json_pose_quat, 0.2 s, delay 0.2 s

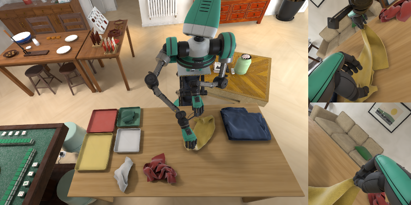R 692 -104 132, 36 12 -93, 87 31 37, 0, tips 16 43 124, 22 47 124, 4 52 127, -13 47 122, -28 49 110. L 428 -53 136, 12 2 -99, -99 -12 -12, 44, tips 15 -17 124, 21 -77 125, 4 -76 125, -13 -77 121, -28 -78 109. Base. Camera 1069 -267 1108, -61 -8 -79, -1 100 -9
{"right": {"position": [0.692, -0.104, 0.132], "rotation": [0.114, 0.566, 0.802, 0.153], "gripper": 0.000, "thumb": [0.016, 0.043, 0.124], "index": [0.022, 0.047, 0.124], "middle": [0.004, 0.052, 0.127], "ring": [-0.013, 0.047, 0.122], "little": [-0.028, 0.049, 0.110]}, "left": {"position": [0.428, -0.053, 0.136], "rotation": [0.045, -0.747, 0.662, -0.039], "gripper": 0.044, "thumb": [0.015, -0.017, 0.124], "index": [0.021, -0.077, 0.125], "middle": [0.004, -0.076, 0.125], "ring": [-0.013, -0.077, 0.121], "little": [-0.028, -0.078, 0.109]}, "base": [0.000, 0.000, 0.000]}

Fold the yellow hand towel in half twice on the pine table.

{"right": {"position": [0.691, -0.102, 0.131], "rotation": [0.062, 0.526, 0.843, 0.094], "thumb": [0.018, 0.065, 0.115], "index": [0.020, 0.038, 0.120], "middle": [0.005, 0.042, 0.122]}, "left": {"position": [0.449, -0.083, 0.107], "rotation": [0.036, -0.794, 0.607, -0.029], "thumb": [0.015, -0.018, 0.124], "index": [0.020, -0.077, 0.125]}}
